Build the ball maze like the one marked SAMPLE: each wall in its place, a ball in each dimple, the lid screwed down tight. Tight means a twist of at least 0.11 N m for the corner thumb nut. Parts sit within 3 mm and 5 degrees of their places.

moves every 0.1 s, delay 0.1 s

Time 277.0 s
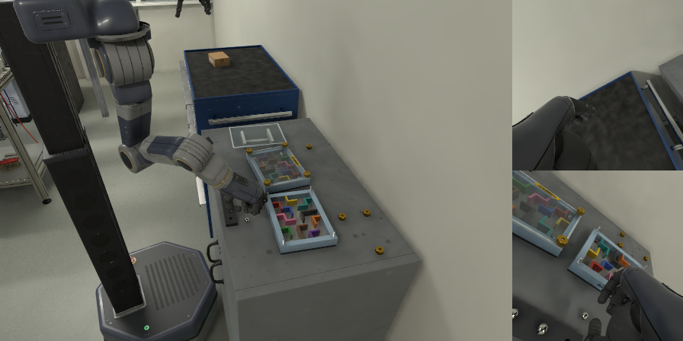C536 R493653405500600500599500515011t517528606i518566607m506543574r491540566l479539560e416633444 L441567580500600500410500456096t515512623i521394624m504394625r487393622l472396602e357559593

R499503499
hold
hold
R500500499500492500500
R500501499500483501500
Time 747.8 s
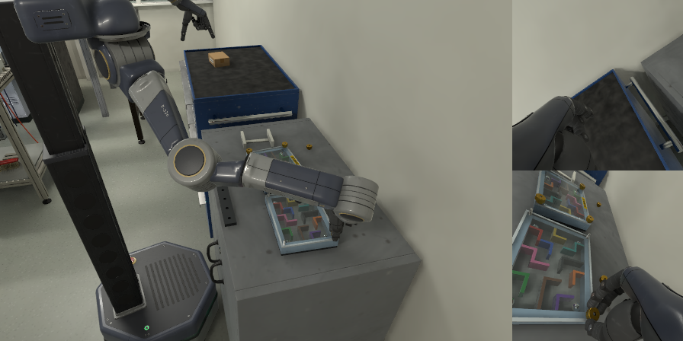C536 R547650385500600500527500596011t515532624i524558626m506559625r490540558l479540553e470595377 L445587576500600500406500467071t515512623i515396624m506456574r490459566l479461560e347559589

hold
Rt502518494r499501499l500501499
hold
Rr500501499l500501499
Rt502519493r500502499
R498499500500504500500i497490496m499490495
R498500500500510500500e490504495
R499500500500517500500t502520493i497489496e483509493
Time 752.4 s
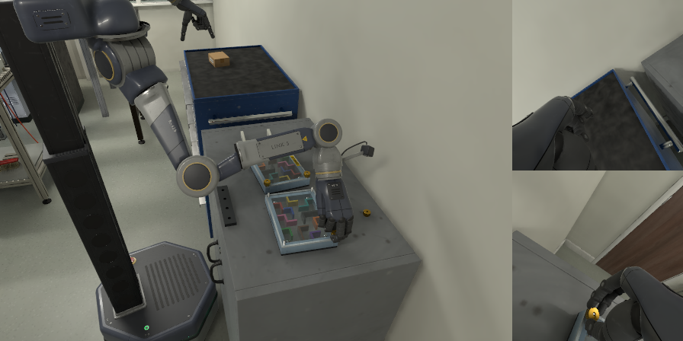C536 R547650385500600500516500401010t515532624i524558625m506557625r490543556l478542551e467614394 L444587576500600500406500467071t515512623i515396624m506456574r490459566l479461560e347559589

R499499500500501500500
R499499500500502500500
R500499500500504500500
R499499500500505500500
R499499500500505500500
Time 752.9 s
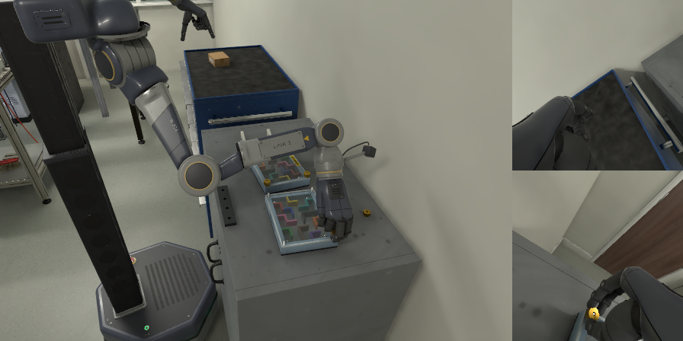C536 R547650385500600500512500401010t515532624i524558625m506557625r490543556l478542551e468614394 L444587576500600500406500467071t515512623i515396624m506456574r490459566l479461560e347559589

R500500499500504500500
hold
hold
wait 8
R499499500500501500500
R499499500500502500500
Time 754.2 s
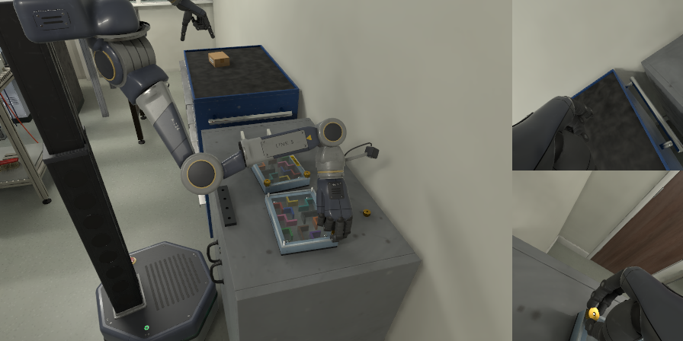C536 R547650385500600500508500400010t515532624i524558625m506557625r490543556l478542551e469613395 L444587576500600500406500467071t515512623i515396624m506456574r490459566l479461560e347559589

R499500500500504500500
R499500500500505500500
R499500500501505500500
R500500500501504500500t504522492i497487495m500492496
hold
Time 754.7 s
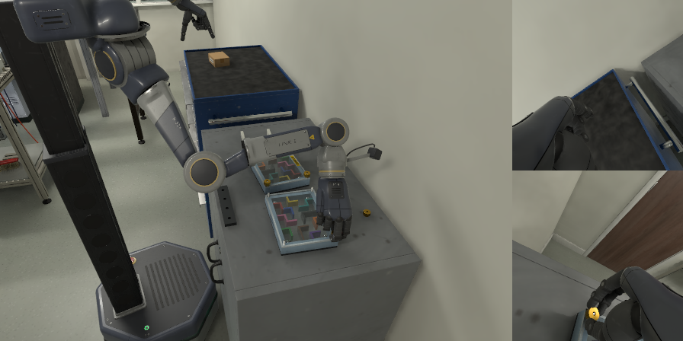C536 R547650385500600500501500400010t515532624i524558625m506557625r490543556l478542551e471613396 L444587576500600500406500467071t515512623i515396624m506456574r490459566l479461560e347559589

hold
hold
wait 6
R499500500500502500500
R500499500500505500500
R500499500500506500500
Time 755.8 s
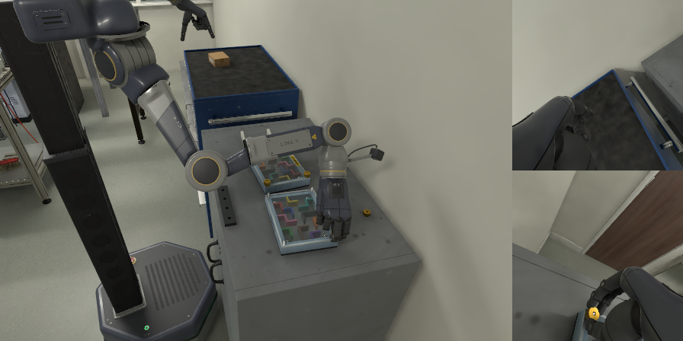C536 R547650385500600500497500400010t515532624i525558625m507558625r490543556l478542551e471612396 L444587576500600500406500467071t515512623i515396624m506456574r490459566l479461560e347559589

R499500500500505500500
R499499500500503500500
hold
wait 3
Rt506521492
hold
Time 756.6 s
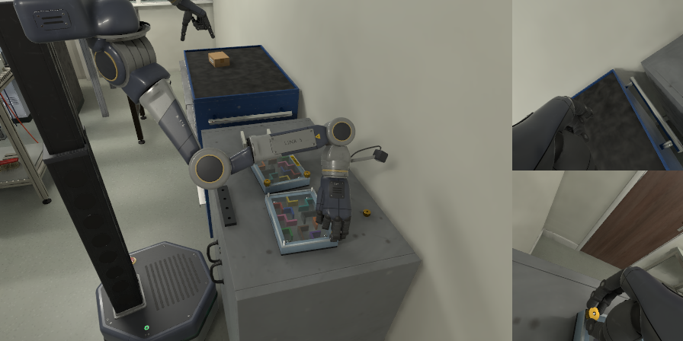C536 R547650385499600500491500400010t514533624i525558625m507558625r490543556l478542551e473612398 L444587576500600500406500467071t515512623i515396624m506456574r490459566l479461560e347559589

hold
hold
hold
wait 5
Rt507521492i496486494
hold
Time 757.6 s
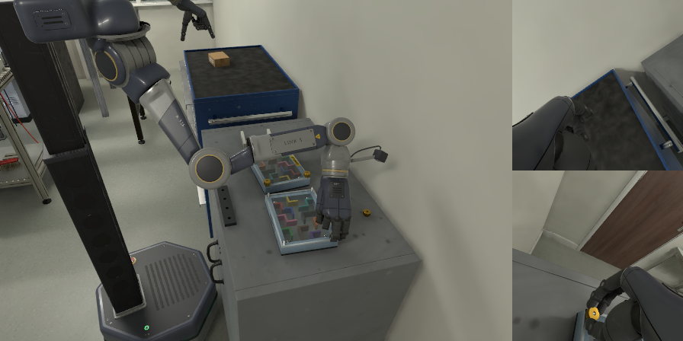C536 R547650385499600500491500400010t515533624i525558625m507558625r490543556l478542551e473612397 L444587576500600500406500467071t515512623i515396624m506456574r490459566l479461560e347559589

hold
hold
hold
hold
hold
hold
hold
Rt504521492
hold
hold
hold
hold
hold
hold
hold
hold
hold
hold
hold
hold
hold
hold
hold
hold
hold
Rt504521492
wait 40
R499500500500502499500
R500500499500503499500
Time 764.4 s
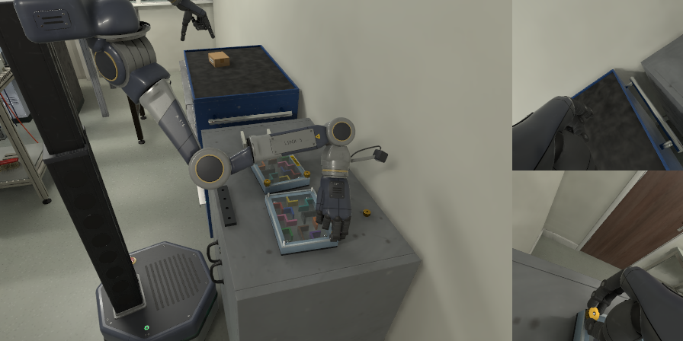C536 R547650385500600500490500401011t515532624i524558625m507558625r490543556l478542551e473612398 L444587576500600500406500467071t515512623i515396624m506456574r490459566l479461560e347559589

R500499500500504500500
R499499500500505500500
R499500500500505500500
R499499500500504500500
hold
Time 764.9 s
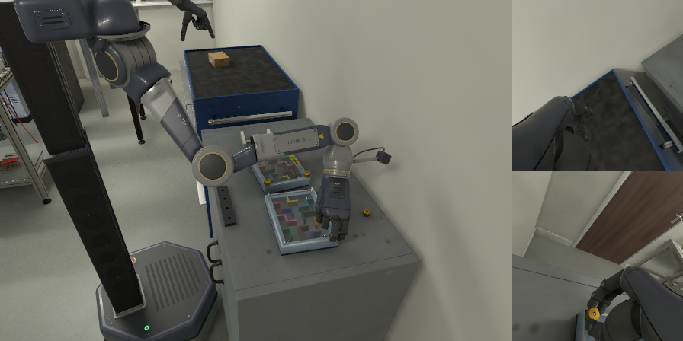C536 R547650385500600500483500401011t514532624i524558625m507558625r490543556l478542551e475611399 L444587576500600500406500467071t515512623i515396624m506456574r490459566l479461560e347559589

hold
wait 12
R499499499500501500500
R499499499500503500500
R499499500500505500500i498487495m499492497e505495499
R499499500500505500500
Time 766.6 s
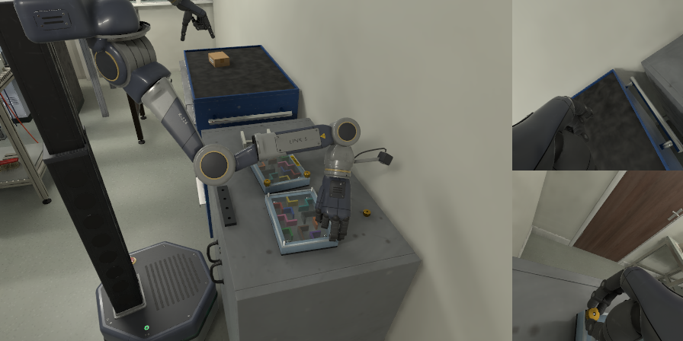C536 R547650385500600500479500402011t514532624i524558625m507558625r490543556l478542551e476610399 L444587576500600500406500467071t515512623i515396624m506456574r490459566l479461560e347559589

R499499499501504500500
R499499499501504500500
hold
hold
hold
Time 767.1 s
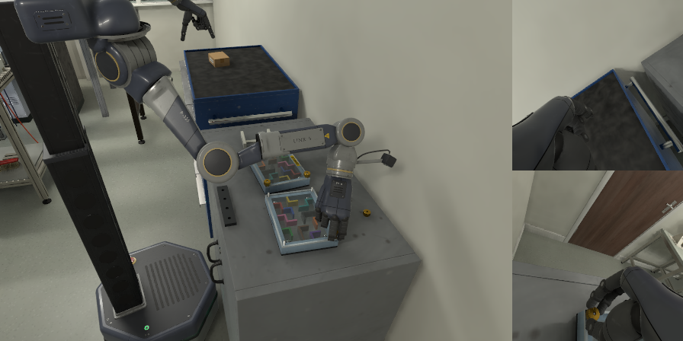C536 R547650385500600500474500404010t515532624i525558625m506558626r490543556l478542551e477609399 L444587576500600500406500467071t515512623i515396624m506456574r490459566l479461560e347559589

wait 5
Rt506521492i496487495
hold
hold
hold
R499500499500501500500
R499500499500503500500
R498499499500504500500
R498499500500505500500
R498499500500505500500
R498499500500504500500
